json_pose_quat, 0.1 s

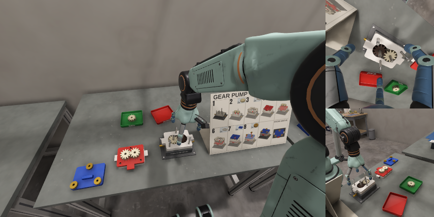R 373 3 136, -1 1 -100, 13 99 1, 123, tips 0 -70 147, 60 35 147, -60 35 147. Base. Camera 56 188 620, 69 -19 -70, -27 -96 0
{"arm": {"position": [0.373, 0.003, 0.136], "rotation": [0.006, -0.064, -0.998, -0.005], "gripper": 0.123, "thumb": [0.000, -0.070, 0.147], "index": [0.060, 0.035, 0.147], "middle": [-0.060, 0.035, 0.147]}, "base": [0.000, 0.000, 0.000]}

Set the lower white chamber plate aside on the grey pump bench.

{"arm": {"position": [0.372, 0.002, 0.097], "rotation": [0.003, -0.060, -0.998, 0.000], "thumb": [0.000, -0.070, 0.146], "middle": [-0.060, 0.035, 0.146]}}
